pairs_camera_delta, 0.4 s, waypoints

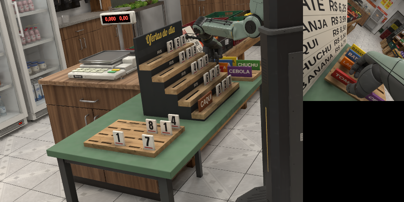R 325 -196 2116, 11 95 29, 56 -30 77, 28, tips 20 33 149, 31 79 150, 8 80 150, -13 48 80. Base. Camera 1391, -13 -94 -32

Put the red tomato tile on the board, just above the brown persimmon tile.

position x=+0 y=+5 z=+1 rotation rx=+0.2 ry=+0.5 rz=+0.4 grip=-2 thumb thumb_x=+0 thumb_y=+2 thumb_z=+0 index index_x=+0 index_y=-2 index_z=+0 middle middle_x=+0 middle_y=-1 middle_z=+0 ring ring_x=+0 ring_y=+0 ring_z=+0 | base forward=+0 left=+0 turn_left=-0.1
